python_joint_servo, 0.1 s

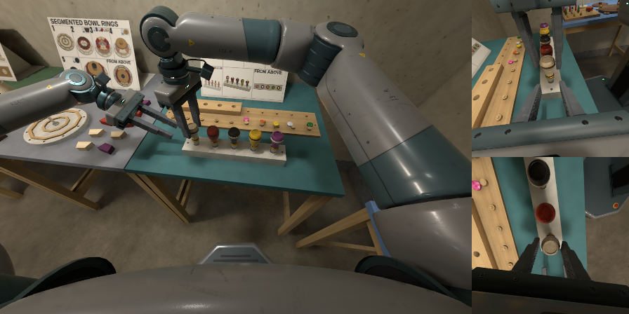R joints 98 -2 -84 90 -82 95 -153, 516 145 106, 0 0 -100, -91 41 0, 50. L joints 83 67 -86 106 -39 63 -74, 526 220 92, -11 -84 -53, -99 13 0, 42. Torso joints 579. Base. Camera 129 2 469, 59 0 -80, 0 -100 0
right.servo_j([1.707, -0.030, -1.469, 1.567, -1.439, 1.664, -2.675])
right.gripper.move(0.050)
left.servo_j([1.444, 1.164, -1.501, 1.844, -0.686, 1.095, -1.289])
left.gripper.move(0.042)
torso.move(0.579)
base.move(0.000, 0.000, 0.000)

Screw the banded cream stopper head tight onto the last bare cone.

right.servo_j([1.700, -0.032, -1.460, 1.566, -1.444, 1.673, -2.854])
right.gripper.move(0.010)
